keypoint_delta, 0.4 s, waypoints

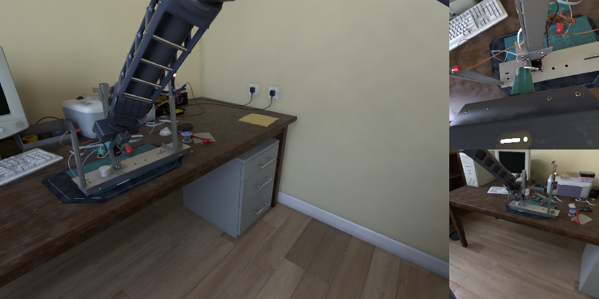R -347 289 656, -55 71 44, 63 0 77, 0. Camera 442, 1 42 91, 100 -2 0

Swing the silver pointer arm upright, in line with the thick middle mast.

R511494513499500501499500501
